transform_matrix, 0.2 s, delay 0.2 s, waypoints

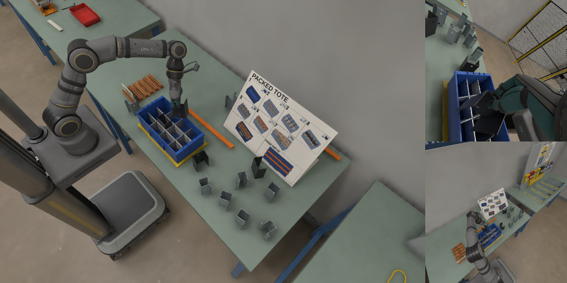R 440 -190 204, 1 3 -100, -79 -62 -2, 0, tips 14 35 105, 18 46 105, 3 44 106. Base. Camera 78 -789 1031, 36 38 -85, 74 -68 0
matrix: 0.619 -0.785 0.005 0.440 -0.785 -0.619 0.028 -0.190 -0.019 -0.021 -1.000 0.204; gripper: 0.000; thumb: 0.014 0.035 0.105; index: 0.018 0.046 0.105; middle: 0.003 0.044 0.106
base: 0.000 0.000 0.000

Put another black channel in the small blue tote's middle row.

matrix: 0.347 -0.938 0.014 0.409 -0.938 -0.346 0.036 -0.232 -0.029 -0.025 -0.999 0.203; thumb: 0.015 0.056 0.096; index: 0.017 0.034 0.099; middle: 0.004 0.038 0.102
base: 0.001 0.000 0.001
